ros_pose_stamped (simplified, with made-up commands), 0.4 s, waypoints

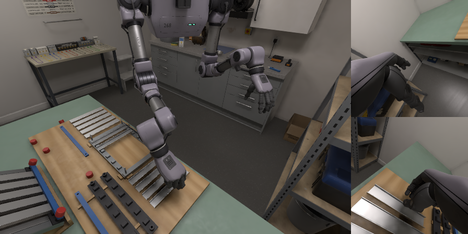R 589 -190 64, -1 0 -100, 86 51 -1, 10, tips 15 34 124, 22 59 125, 5 60 125, -11 40 66, -27 37 59. L 410 260 214, 0 0 -100, -100 0 0, 96, tips 15 12 123, 26 -105 124, 5 -106 125, -16 -106 122, -40 -102 103. Base. Camera 933 -315 634, -76 27 -60, 32 95 2
right_pose: {position: {x: 0.5890, y: -0.1901, z: 0.0641}, orientation: {x: -0.497, y: -0.868, z: 0.003, w: 0.005}}
right_gripper: {position: 0.0100}
right_thumb: {thumb_x: 0.0153, thumb_y: 0.0343, thumb_z: 0.1243}
right_index: {index_x: 0.0215, index_y: 0.0591, index_z: 0.1251}
right_middle: {middle_x: 0.0050, middle_y: 0.0596, middle_z: 0.1250}
right_ring: {ring_x: -0.0113, ring_y: 0.0401, ring_z: 0.0659}
right_little: {little_x: -0.0270, little_y: 0.0375, little_z: 0.0595}
left_pose: {position: {x: 0.4102, y: 0.2604, z: 0.2137}, orientation: {x: -0.707, y: 0.707, z: 0.000, w: 0.001}}
left_gripper: {position: 0.0960}
left_thumb: {thumb_x: 0.0150, thumb_y: 0.0120, thumb_z: 0.1231}
left_index: {index_x: 0.0259, index_y: -0.1054, index_z: 0.1244}
left_middle: {middle_x: 0.0050, middle_y: -0.1062, middle_z: 0.1253}
left_ring: {ring_x: -0.0161, ring_y: -0.1063, ring_z: 0.1217}
left_little: {little_x: -0.0397, little_y: -0.1020, little_z: 0.1032}
base: {forward: 0.0000, left: 0.0000, turn_left: 0.000}

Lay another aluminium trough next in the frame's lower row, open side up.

right_pose: {position: {x: 0.5889, y: -0.1935, z: 0.0291}, orientation: {x: -0.495, y: -0.869, z: -0.003, w: -0.002}}
right_thumb: {thumb_x: 0.0154, thumb_y: 0.0343, thumb_z: 0.1243}
right_index: {index_x: 0.0211, index_y: 0.0589, index_z: 0.1252}
right_ring: {ring_x: -0.0114, ring_y: 0.0398, ring_z: 0.0656}
right_little: {little_x: -0.0273, little_y: 0.0374, little_z: 0.0596}
left_pose: {position: {x: 0.4098, y: 0.2601, z: 0.2136}, orientation: {x: -0.707, y: 0.707, z: 0.000, w: 0.000}}
base: {forward: -0.0002, left: -0.0001, turn_left: 0.000}
